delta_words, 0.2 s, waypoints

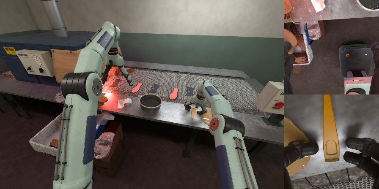R 431 672 719, 3 98 19, -84 -8 53, 46, tips 0 -35 159, 15 33 160, -15 34 160. L -161 358 660, 0 100 0, 97 0 -25, 152, tips 0 92 177, 15 -91 178, -15 -91 178. Camera 682, 0 57 82, 100 0 0

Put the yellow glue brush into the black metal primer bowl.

R down 1 tipaway 0t500500500i500499500m500500500 L right 0
